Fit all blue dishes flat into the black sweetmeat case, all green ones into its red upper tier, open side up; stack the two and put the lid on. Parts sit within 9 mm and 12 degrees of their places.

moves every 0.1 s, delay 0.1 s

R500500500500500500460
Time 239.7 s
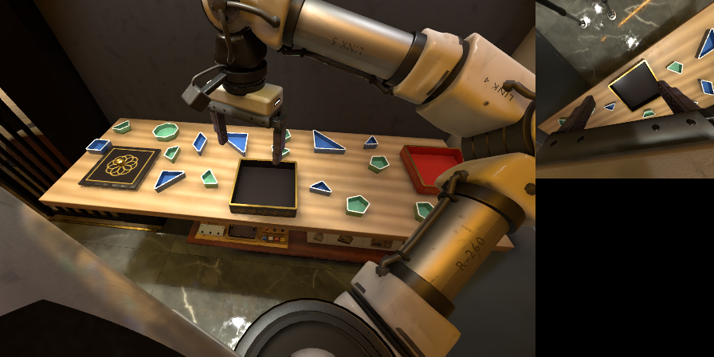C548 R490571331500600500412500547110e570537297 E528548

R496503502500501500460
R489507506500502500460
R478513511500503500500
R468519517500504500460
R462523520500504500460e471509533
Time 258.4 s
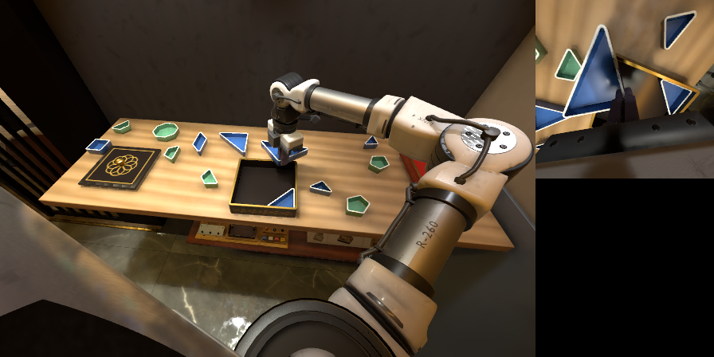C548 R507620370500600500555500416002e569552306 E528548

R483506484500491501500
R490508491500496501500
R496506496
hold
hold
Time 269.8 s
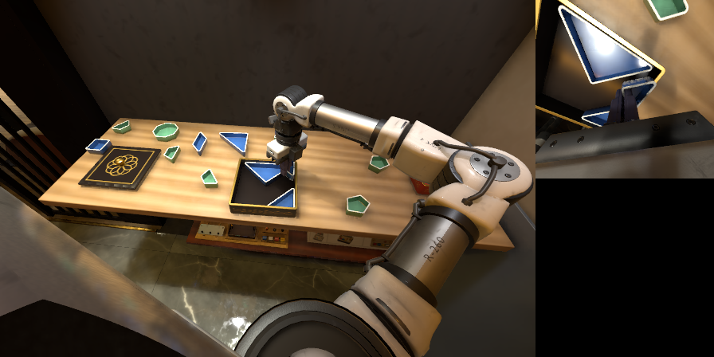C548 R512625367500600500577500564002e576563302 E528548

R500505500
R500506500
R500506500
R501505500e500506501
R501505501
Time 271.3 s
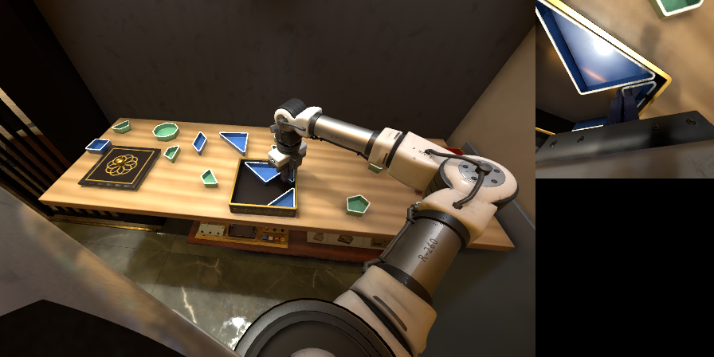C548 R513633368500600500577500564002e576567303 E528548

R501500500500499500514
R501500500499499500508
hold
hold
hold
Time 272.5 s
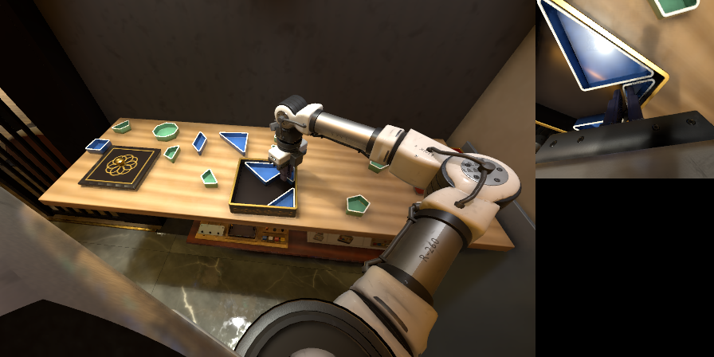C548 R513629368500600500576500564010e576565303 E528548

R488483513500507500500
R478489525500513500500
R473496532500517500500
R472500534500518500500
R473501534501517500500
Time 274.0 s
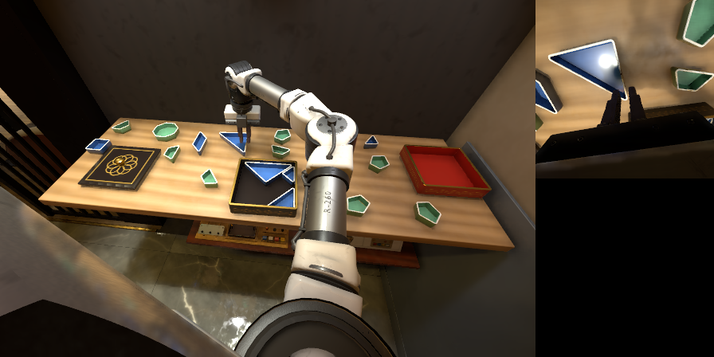C548 R478627408499600500600501496015e528567333 E528548

hold
hold
hold
R501504500
R501509500
R501512500
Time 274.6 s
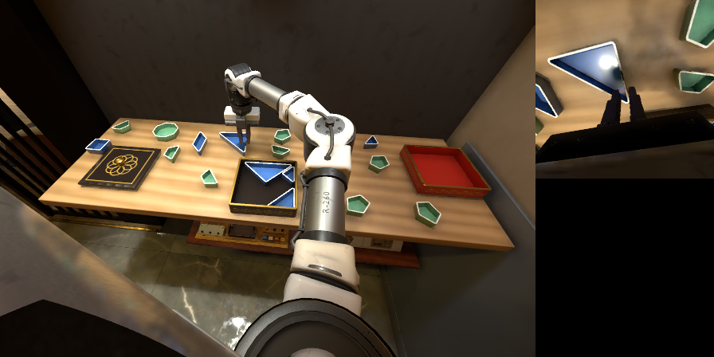C548 R479629409499600500600501496015e528568333 E528548

R500512500
R500511500
R500510500
R501508500
R501505500
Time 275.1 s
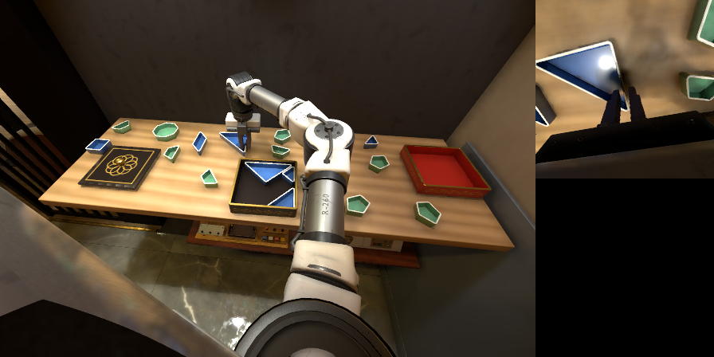C548 R479635409499600500600501496015e528571333 E528548

R500502500
hold
R500500500500500499485
hold
hold
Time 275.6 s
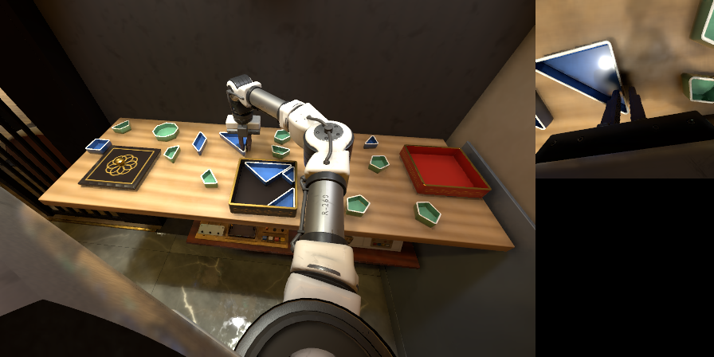C548 R479636409500600500600500496015e528571333 E528548

hold
hold
hold
hold
hold
R500497500
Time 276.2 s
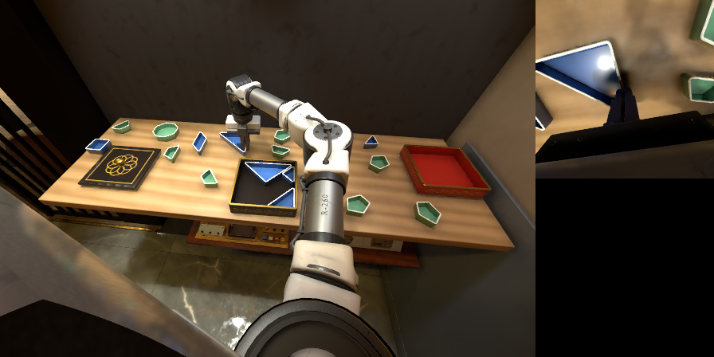C548 R479635409500600500600500496002e528571333 E528548

R500491500
R501478498500501501500
R502468493500503501500
R502466481500508500500
R501471468500513500500
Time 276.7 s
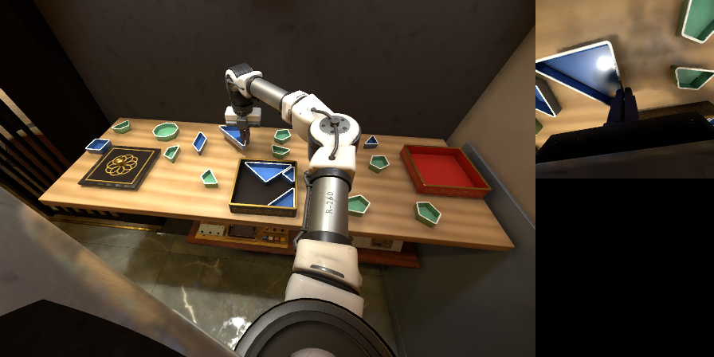C548 R479624405500600500599500490002e532564331 E528548

R501483458500516500500
R502494452499518500500
R503499450499519500500
R503500450499520501500e531493483
R502501449499520501500e528493483
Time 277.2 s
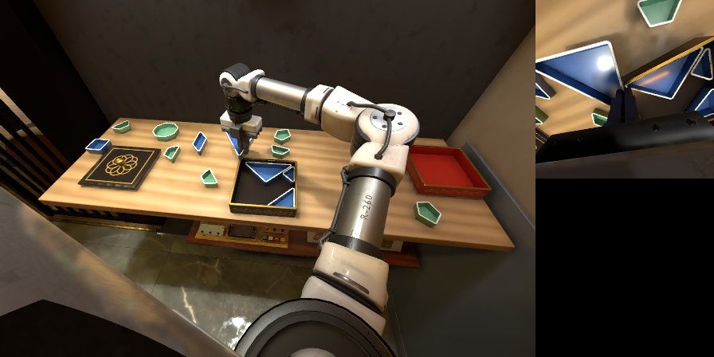C548 R481619380500600501591500457002e550557322 E528548

R502502450499519500500e525493483
R503502451500519500500
R503501452500519501500
R502502457499517501500
R500503465499513500500
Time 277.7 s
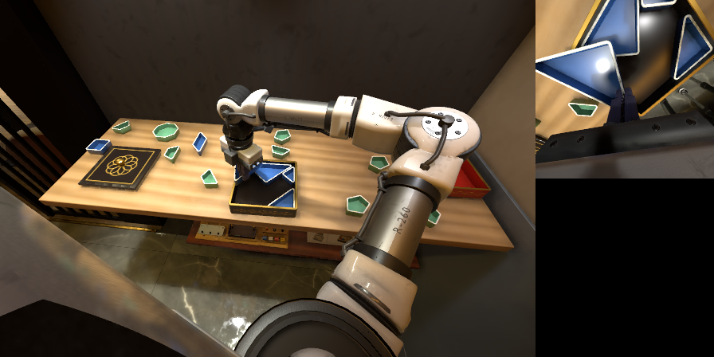C548 R482621354500600501571501429002e562552313 E528548

R499506477499509500500
R500508487500505500500
R500506494500502500500
hold
hold
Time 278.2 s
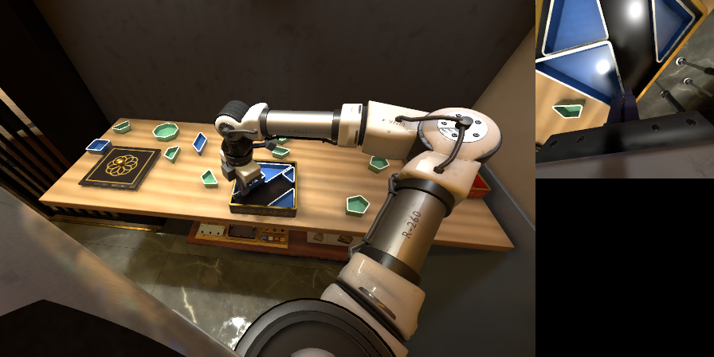C548 R482623347500600500564500423002e564552311 E528548

R500499500
hold
R500500500
R499502500
R499504500
R499505500
R500505500
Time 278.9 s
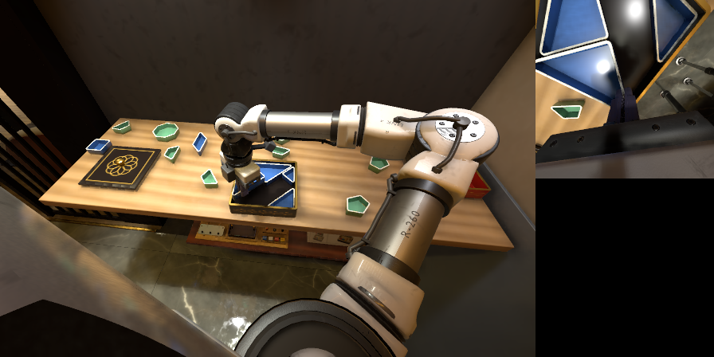C548 R482625347500600500564500423002e563552311 E528548

R500505500
R500506500
R500506500
R500505500
R500505501
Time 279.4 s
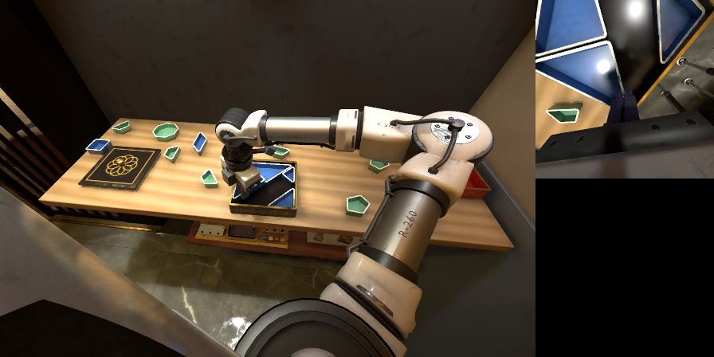C548 R482628347500600500564500423002e563554312 E528548

R500505501
R500505502
R499504502
R499504502
R499505502
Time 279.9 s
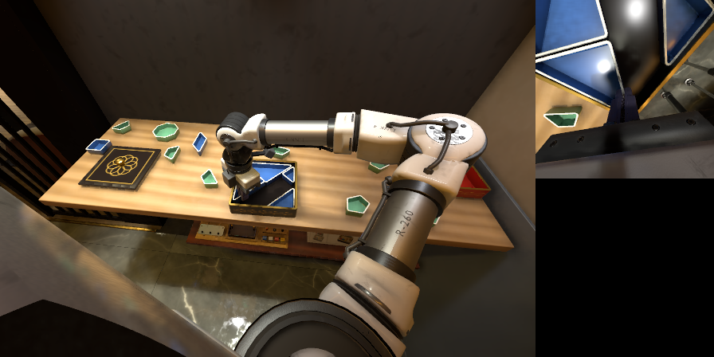C548 R481631348500600500564500423002e563555313 E528548

R499505502
R499505502
R499504501
R500503500
hold
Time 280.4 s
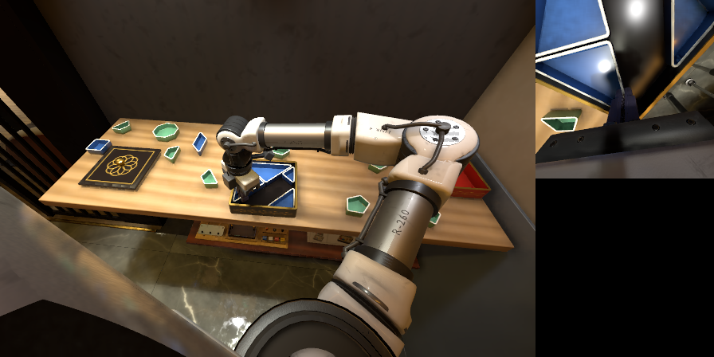C548 R481633349500600500564500423002e562557314 E528548

hold
hold
R500501500500500500515
R500501500500500500507
hold
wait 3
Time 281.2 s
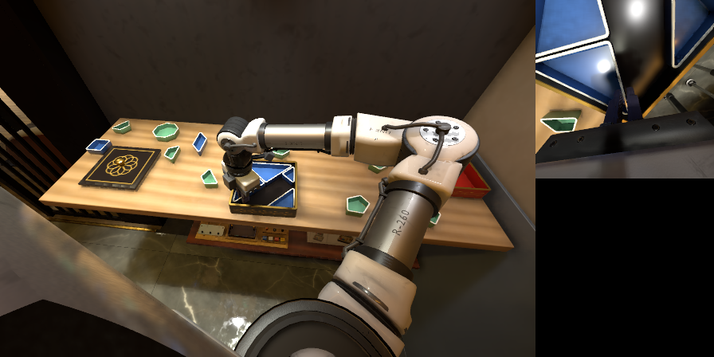C548 R481634349500600500564500423009e562557314 E528548

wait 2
R499493500
R499485500
R499480500
R500480500
R501483500
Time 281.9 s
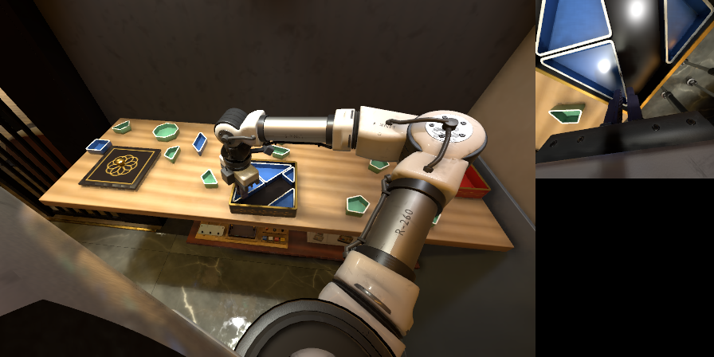C548 R481626349500600500564500423009e562553313 E528548

R501489500
R501495500
hold
R500500500
hold
B501500501
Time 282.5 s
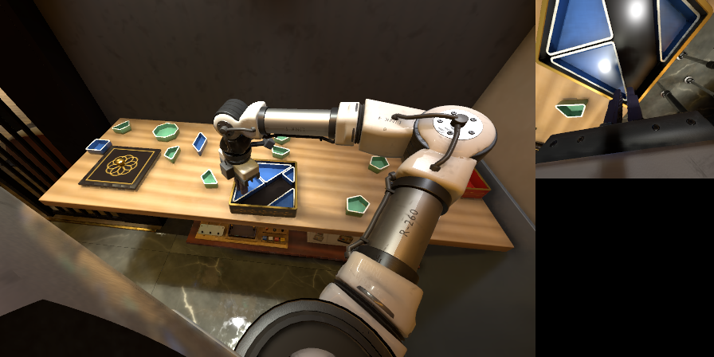C548 R481623349500600500564500423009e563551312 E528548

B505496509
B514490523
B525483539
B535477552
B541473561
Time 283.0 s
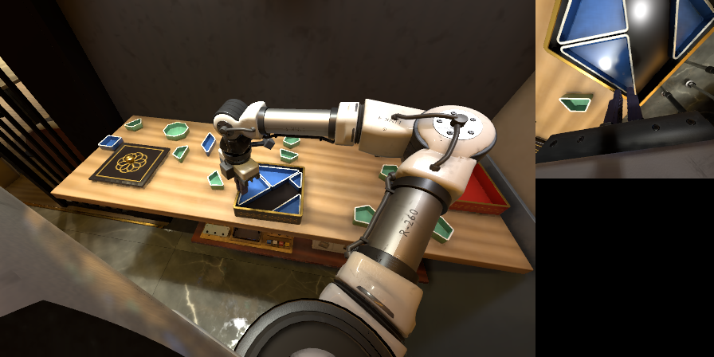C548 R481623349500600500564500423009e563552312 E528548

B543472566
B542473565
B539475560
B533479550
B524485537
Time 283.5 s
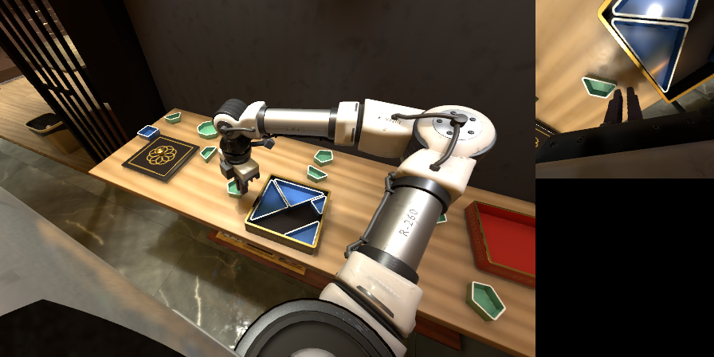C548 R481623349500600500564500423009e562551312 E528548

B513492521
hold
hold
hold
hold
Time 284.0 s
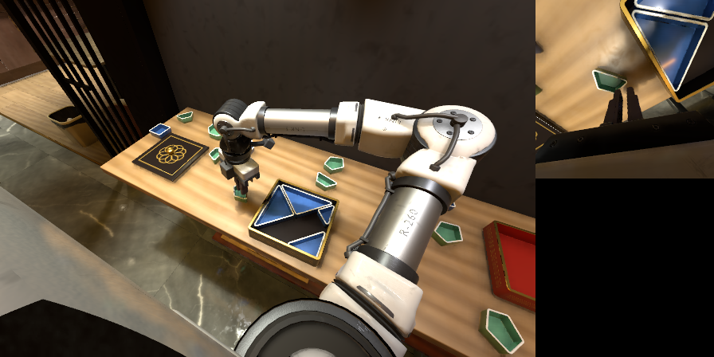C548 R481623349500600500564500423009e563552312 E528548

hold
hold
R500500508500498500506
R501501517500497500500
R501501529500495500500
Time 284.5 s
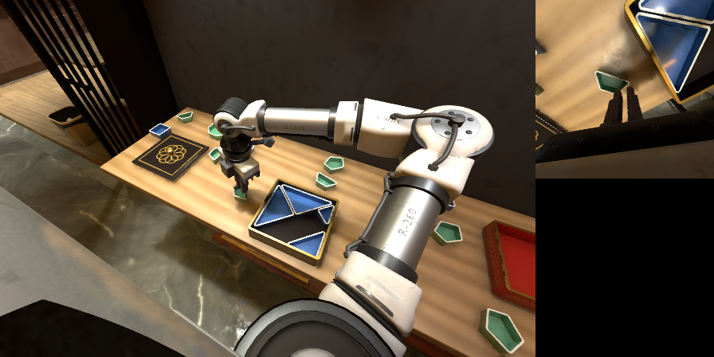C548 R481623352500600500566500425015e562552313 E528548

R500501539500492500500
R500502546500491500500
R501503549500491500500
R503503549501491500500
R503502550501490500500
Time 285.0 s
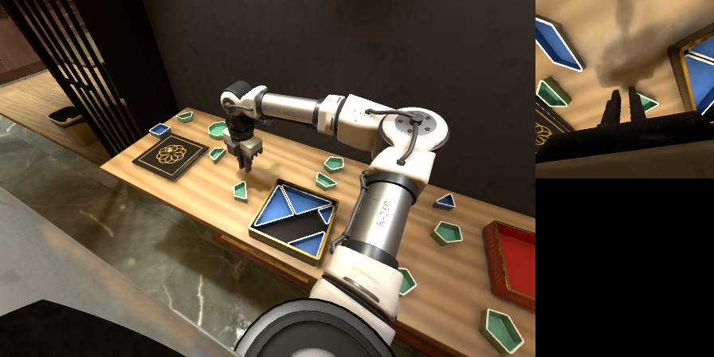C548 R482624376500600500577500436015e553558321 E528548

R503502550501490500500
R502503547501491500500
R501503540501493500500
R501503531501494500500
R501505520501496500500
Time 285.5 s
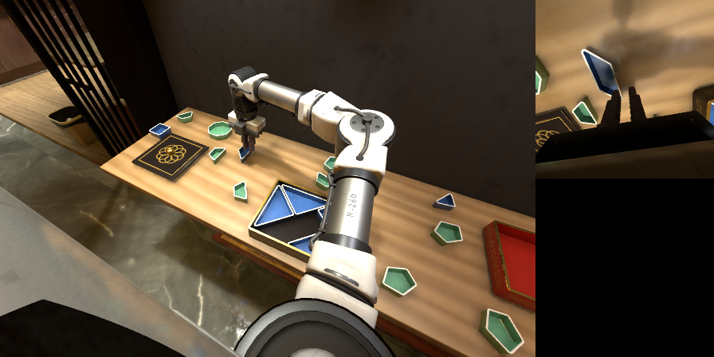C548 R483626399500600500586500449015e539563328 E528548

R501507512501498500500
R500505505
hold
hold
R500500500
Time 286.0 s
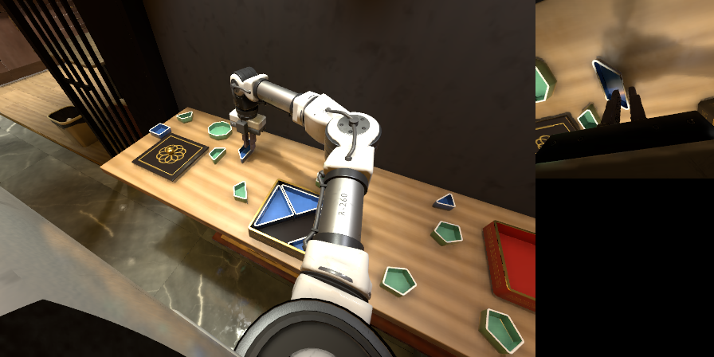C548 R483628402500600500587500450015e537565329 E528548

R500501500
R499505500
R498509500
R498511499
R499512499
R500511500
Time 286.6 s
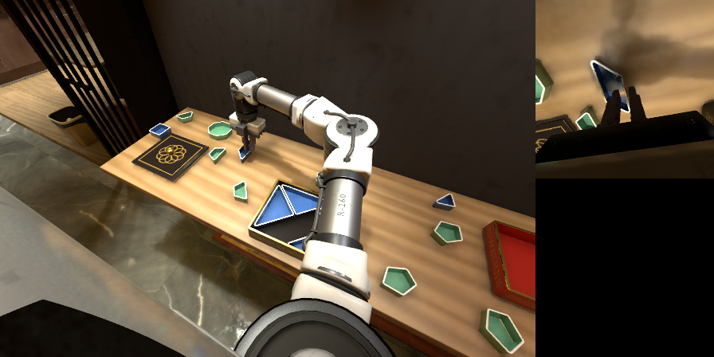C548 R483632402500600500587500450015e537567330 E528548

R501510501
R501507501
R500505500
hold
hold
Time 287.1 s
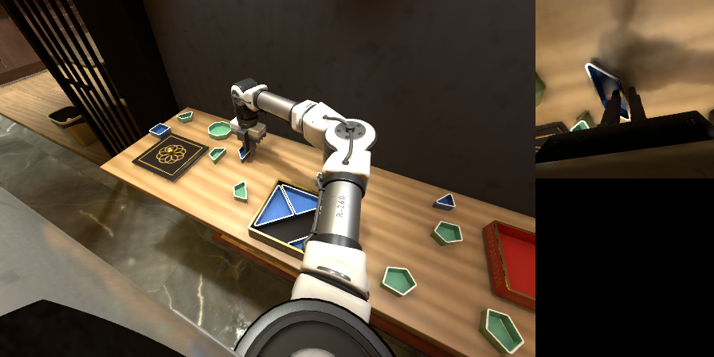C548 R483636402500600500587500450015e537569330 E528548

R500500500500500500485
hold
hold
hold
hold
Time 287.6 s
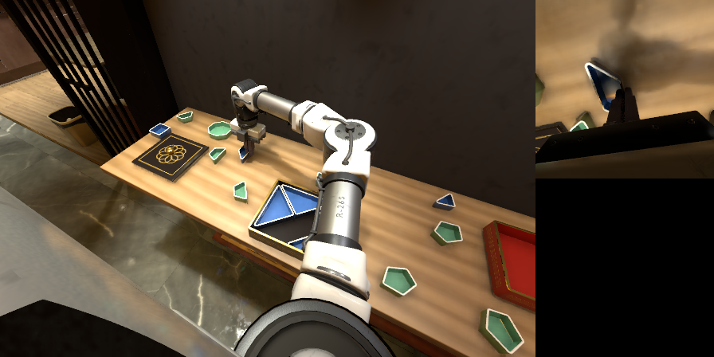C548 R483636402500600500587500450002e537569330 E528548

hold
R500496501
R500491500
R501480498500499500500
R502470494500497500500
R505466485500491500500
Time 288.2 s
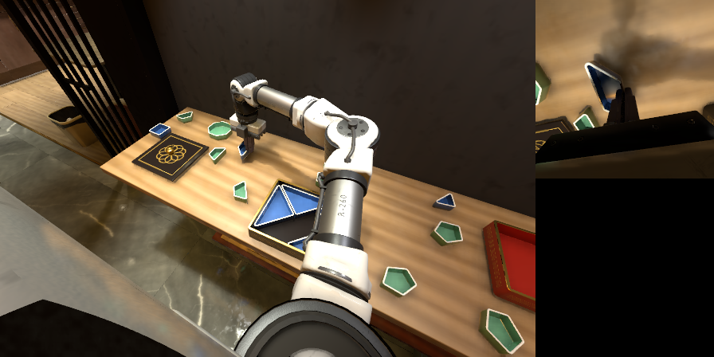C548 R483628401500600500588500452002e538564329 E528548

R508470476500486500500
R510482471500484500500
R510495469499483500500
R510500469499482500500
R511500469499481500500
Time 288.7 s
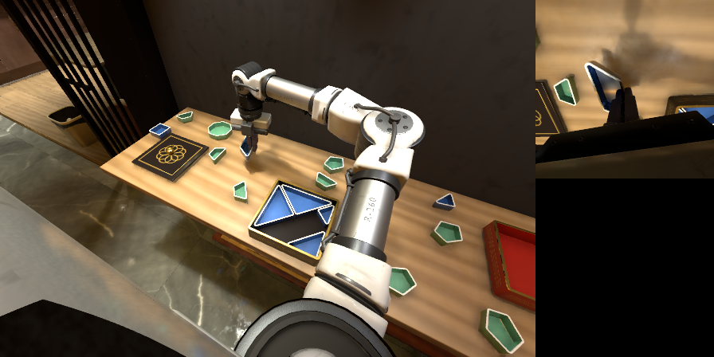C548 R488620386500600501598500480002e552558321 E528548

R511500469499481500500
R510500470499482500500
R510499470500482500500
R511499469500482500500
R511500469499482500500e521504483
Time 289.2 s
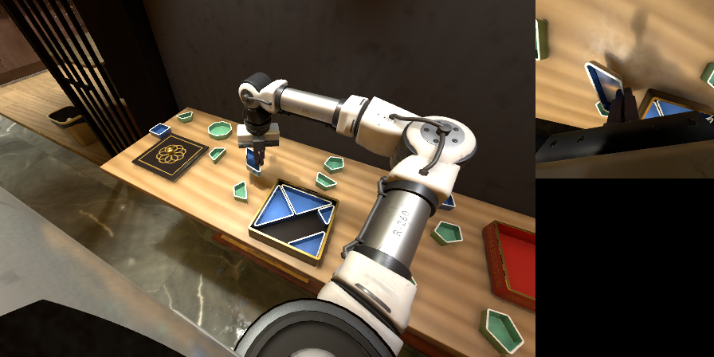C548 R494619369500600501599500515002e564557312 E528548

R510501470499482500500
R510501470499482500500
R511500469500482500500
R510500469500482500500
R510500469499482500500
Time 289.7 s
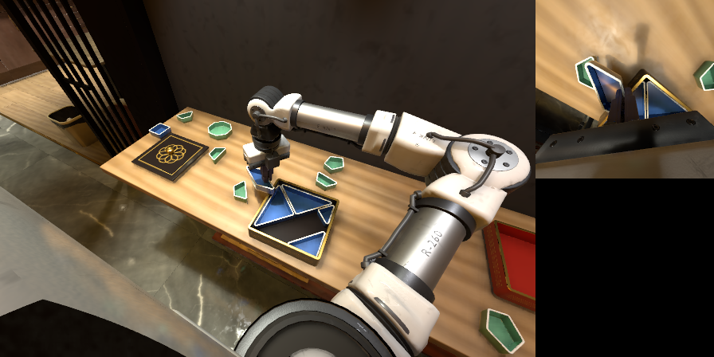C548 R499619353500600501588500547002e575558302 E528548

R510500470499482500500
R510500470500482500500
R510500469500482500500
R510500469499483500500
R510500471499483500500
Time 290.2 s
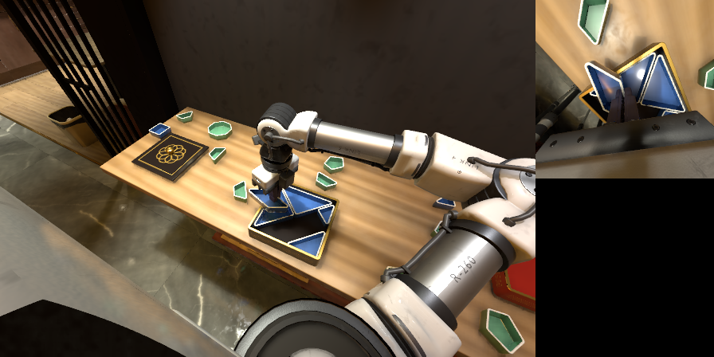C548 R505620336500600501567500574002e583560291 E528548

R510501472499483500500
R509502475499485500500
R507503480500488500500
R505505487500492500500
R503507492500495500500
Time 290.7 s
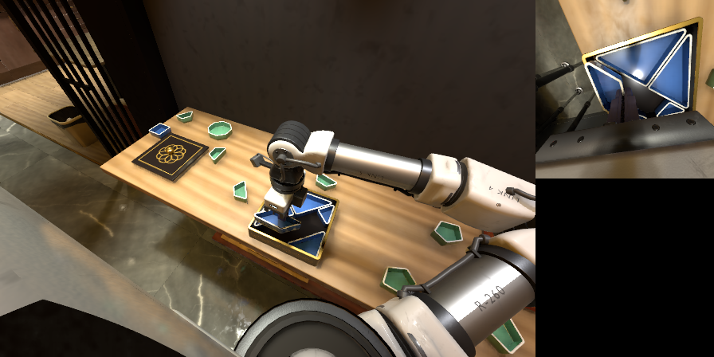C548 R509621324500600500547500588002e589562281 E528548

R501505496
hold
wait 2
R500501500
R500503501
R500504501
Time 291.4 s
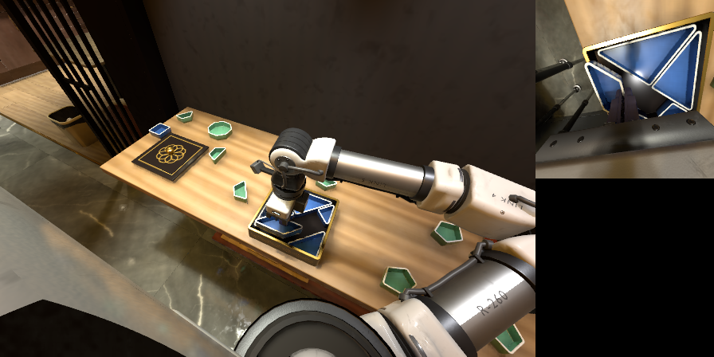C548 R509623323500600500545500589002e589563280 E528548

R501505500
R501506500
R500506500
R500505500
R500505500
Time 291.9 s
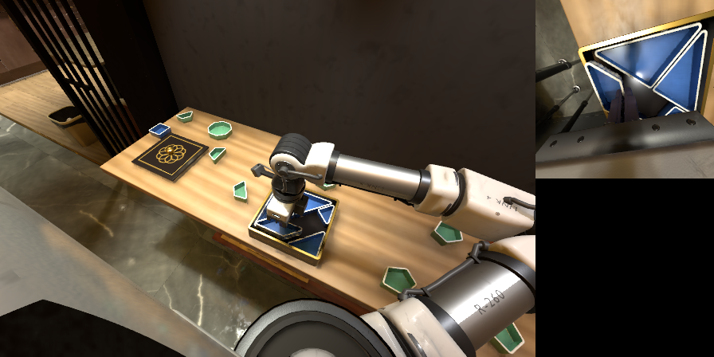C548 R510626323500600500545500589002e589565280 E528548

R500506500
R500506500
R500505500
R499505500
R499506499
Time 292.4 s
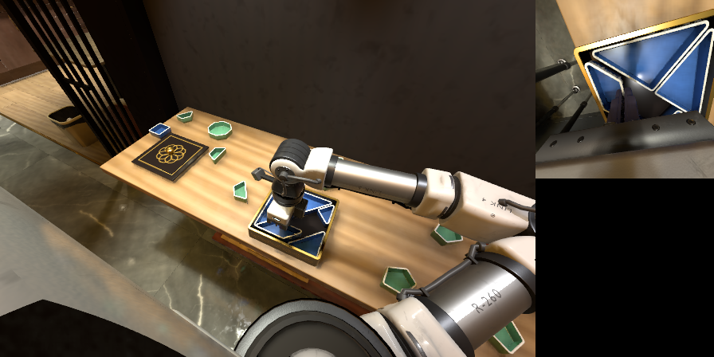C548 R509629323500600500545500589002e589566281 E528548

R499506499
R499505499
R499505499
R499506500
R500506500
